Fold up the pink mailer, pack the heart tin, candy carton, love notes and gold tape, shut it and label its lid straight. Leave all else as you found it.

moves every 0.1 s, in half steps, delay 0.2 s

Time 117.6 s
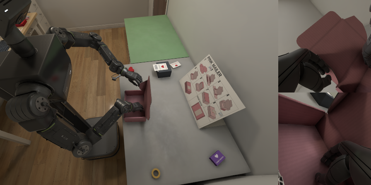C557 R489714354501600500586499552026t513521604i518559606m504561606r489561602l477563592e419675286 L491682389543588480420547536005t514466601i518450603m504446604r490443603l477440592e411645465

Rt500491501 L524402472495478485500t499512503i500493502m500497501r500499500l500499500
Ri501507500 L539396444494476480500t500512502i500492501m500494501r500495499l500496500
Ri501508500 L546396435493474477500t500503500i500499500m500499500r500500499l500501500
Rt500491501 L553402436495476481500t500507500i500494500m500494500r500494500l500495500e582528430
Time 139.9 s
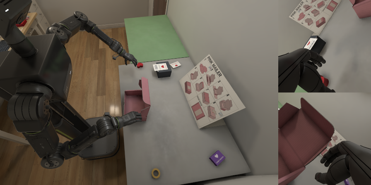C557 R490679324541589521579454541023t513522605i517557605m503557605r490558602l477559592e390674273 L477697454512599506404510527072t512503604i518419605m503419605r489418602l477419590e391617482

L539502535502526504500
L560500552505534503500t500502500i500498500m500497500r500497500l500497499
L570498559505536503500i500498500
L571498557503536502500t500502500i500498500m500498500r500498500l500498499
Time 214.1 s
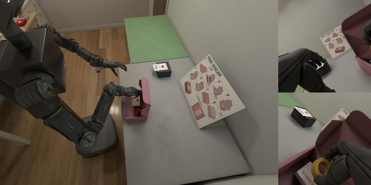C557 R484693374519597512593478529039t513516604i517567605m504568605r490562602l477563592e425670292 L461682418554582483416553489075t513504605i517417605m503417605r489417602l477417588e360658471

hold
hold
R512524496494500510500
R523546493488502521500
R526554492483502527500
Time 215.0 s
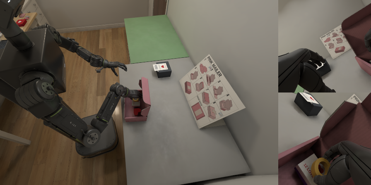C557 R487702372504600502596496529039t513516604i517567605m504568605r490562602l477563592e429670296 L461682418554582483416553489075t513504605i517417605m503417605r489417602l477417588e360658471

Rt500499500i500501500m500501500r500501500l500501500
Rt500499500i499501500r500502500l500502500
R498504499t500498500i500502500m500502500r500503500l500503500
Rt500498500i500502500m500502500r500503500l500503500
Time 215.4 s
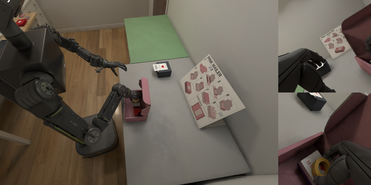C557 R487705372500600500596500529042t513514604i517569605m503569605r490562602l477564592e430670298 L461682417554582483416553489075t513504605i517417605m503417605r489417602l477417588e360658471

Rt500493500i500505500m500505500r500507500l500507500
Rt500488500i500510500m500510500r500513500l500511499
Ri500508500m500508500r500512500l500510498
Ri500503500m500504500
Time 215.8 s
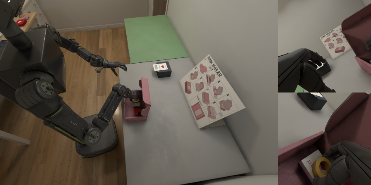C557 R487705372500600500596500529050t513510605i517572606m503573605r490568602l477570592e430670298 L461682417554582483416553489075t513504605i517417605m503417605r489417602l477417588e360658471

Rm500499500l500502499
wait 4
R499498502
hold
hold
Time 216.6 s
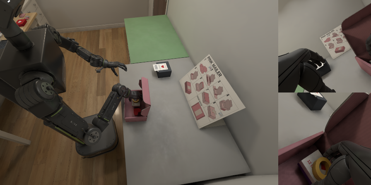C557 R487705372500600500596500529064t513501604i517578606m503578606r490578602l477576591e430670298 L461682417554582483416553489075t513504605i517417605m503417605r489417602l477417588e360658471

hold
R494470494504502493500 L522492522499502513500t500498500i500503500m500503500r500502500l500502501
R489440491507504485500 L544486547497502528500t500496501i500502501m500501500r500506500l500505502
R478420482508508475500e486496468 L559478568495502539500t500486501i500507501m500504500
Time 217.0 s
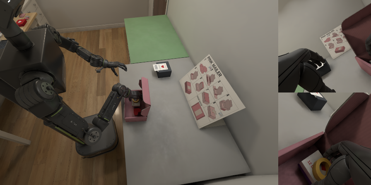C557 R487705372500600500596500529064t513501604i517578606m503578606r490578602l477576591e430670298 L461682418554583483416553489075t513504605i517417605m503417605r489417602l477417588e360658471

R471414475510512468500e465506469 L561474577492502544500t500497500i500504500m500504500r500503500
R470414454512516472500e424524480 L562470579492500544500t500500499i500505499m500505500r500504500l500503501
R473414428513518478500e396534491 L561468581494500545500t500502499m500505500r500504500l500505502
R481416404515522483500e383532497 L560468578494500545500t500499500i500503500m500505500r500504500l500505501
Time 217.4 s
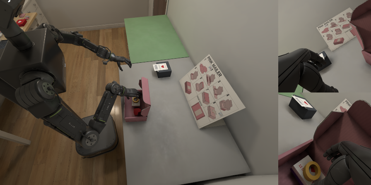C557 R484692370514599505596485524064t513501604i517578606m503578606r490578602l477576591e428670294 L471680429534592480406532488061t513496605i517423606m503421605r489422602l477422590e371649479

R487422394513522487500e389524503 L557472572493502543500t500497500i500505500m500505500r500504500
R492446416e421516506 L541480548494502529500t500497500m500504500
R495472450502510497500e458508507
Lt500497500
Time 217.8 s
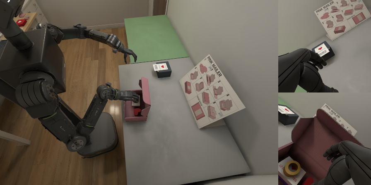C557 R482678355524596512596475512064t513501604i517578606m503578606r490578602l477576591e410675292 L480676442510597476401507488056t513496605i517428605m504428605r489427602l477427592e383638483

Lt500498500i500502500m500501500
L498498499t500491500i500505500m500503500
L498498499t500501500i501500500m500501500
Lt500501500m500499500 B500499496
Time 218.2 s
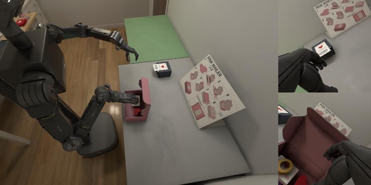C557 R482676351525596511596474509064t513501604i517578606m503578606r490578602l477576591e404676293 L482675444506597475401503488050t513493605i517431605m504429605r489428602l477427591e387636483

Li500497500 B501497482
B503494465
B504492451
B504491443
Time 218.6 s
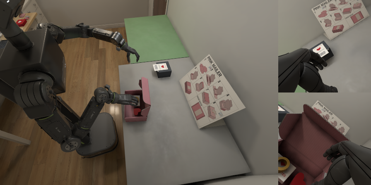C557 R481676347526596510596474505064t513501604i517578606m503578606r490578602l477576591e403676292 L485675439505597475400503492050t513492605i518430605m504429605r489428602l477427591e390636482

B504491441
B504491447
B503493459
B502496476
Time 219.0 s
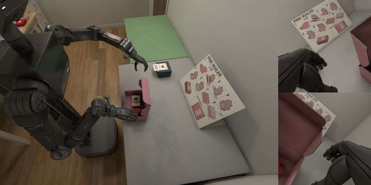C557 R481676323527596505596474488064t513501604i517578606m503578606r490578602l477576591e394676283 L500675413501597474400503509050t513492605i517430605m504429605r489428602l477427591e412636473

hold
hold
hold
hold
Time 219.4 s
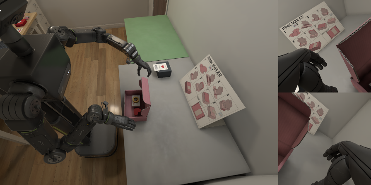C557 R479676315527596504595474483064t513501604i517578606m503578606r490578602l477576591e389676279 L504675404499597474401503515050t513492605i517430605m504429605r489428602l477427591e423636467

R499500497
hold
hold
hold
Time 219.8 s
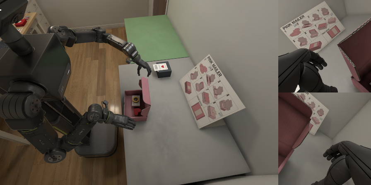C557 R479676315527596504595474483064t513501604i517578606m503578606r490578602l477576591e389676279 L503675404499597474401503515050t513492605i517430605m504429605r489428602l477427591e422636467

R529500499507486500500t500502500i500499500m500498500r500499500l500502500 L500500504492506498500
R560502497516474500500t500505500m500499500r500496500l499500500 L503500511487512494500
R585504495523464500500t500515500i500494500m500497499 L505500515481516493500
R592504495526462499500t500504500i500496500m500496500l500498501 L507500516479518492500
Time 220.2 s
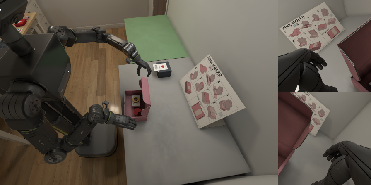C557 R481676315527596507596474486063t513502604i517577606m503577606r490577602l477577591e390676279 L503675404499596472402504517051t513493605i517430605m504429605r489428602l477427591e422636468

R594504496527460498500i500496500m500496500r500498500 L509500517479518492500
R592504495527460498500t500503500r500497500l500497500 L509500517480518490500
R584502497527460498500t500499500m500498500r500499500l500498500 L507500516480518490500
R574500498527462498500t500503500m500499500r500498500 L507502516477518491500
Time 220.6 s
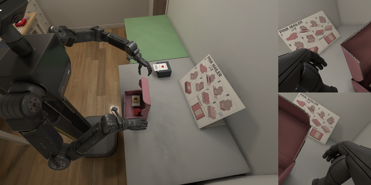C557 R497678316522594525597476505052t513508605i517572606m503573605r490573602l477575592e401672272 L505675407500592461404511526051t513493605i517430605m504429605r489428602l477427591e419635470

R556496501526462499500t500498500i500499500m500499500 L508502514477518491500
R541494501526462499500t500498500 L508502510477518491500
R528494503526460499500 L509502501480518490500
R521494503526460499500 L509502494480518490500
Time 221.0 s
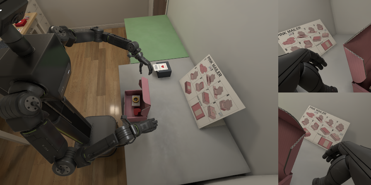C557 R508678317514589543594474523049t513510605i517571606m503571605r490571602l477573592e412666266 L507675409500587450408519535051t513493605i517430605m504429605r489428602l477427591e418636470

R519492504526460499500 L511502490478518489500
R517492506526460499500 L513502487477518491500
R517492510526460499500 L514502485477518491500
R514492511524464498500 L514502485479516492500
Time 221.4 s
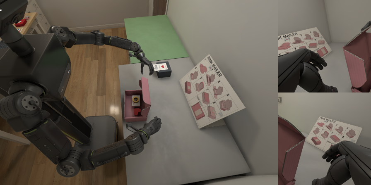C557 R512677318502582558586470540050t513508605i517571606m503571605r490571602l477573592e420662265 L509676408498580440414529541051t513493605i517430605m504429605r489428602l477427591e419641466

R509494508517474499500
R502494504510486499500 L501500494493506496500
hold
hold
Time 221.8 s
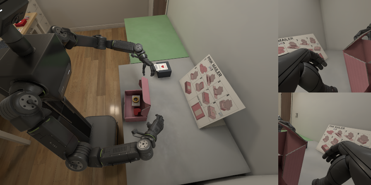C557 R515676320490574567577463552050t513508605i517571606m503571605r490571602l477573592e428659270 L511676406496573432419537545051t513493605i517430605m504429605r489428602l477427591e422646460

L498498499500500500500
hold
R500500500
hold
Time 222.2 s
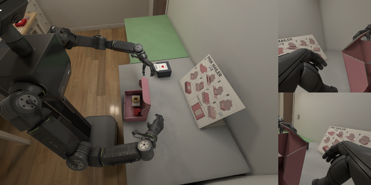C557 R514676320489573568576463553050t513508605i517571606m503571605r490571602l477573592e429659271 L511676405496573432419538545051t513493605i517430605m504429605r489428602l477427591e422647460

hold
R494498529 L494496475
R489498557 L493496449
R488500574501502498500 L492496432
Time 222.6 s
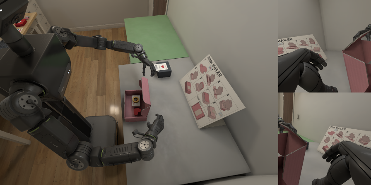C557 R515676320489573568577463552050t513508605i517571606m503571605r490571602l477573592e429659271 L511676405496573432419537545051t513493605i517430605m504429605r489428602l477427591e422647459

R483500574 L489496430500502500500
R478498564 L481494435499502502500
R472498553501500503500i500499500m500499500l500499500 L475496445500502504500t500499500m500501500r500501500l500501500e503498499
R470502545502500513500t500505500 L477502453496500514500t500497500i500502500e509496496
